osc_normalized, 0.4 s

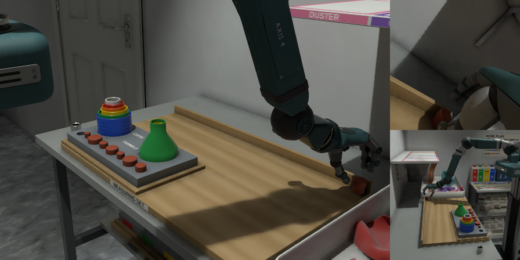R 718 -199 70, 37 -12 -92, 88 -28 39, 39, tips 15 20 124, 21 73 125, 4 74 125. Base. Camera -62 -587 477, 61 71 -37, 76 -65 1

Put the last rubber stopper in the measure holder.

[0.028, -0.008, -0.054, 0.000, 0.000, 0.000, 0.18, 0.000, 0.000, 0.000, 0.000, 0.000, 0.000, 0.000, 0.000, 0.000, 0.000, 0.000, 0.000]
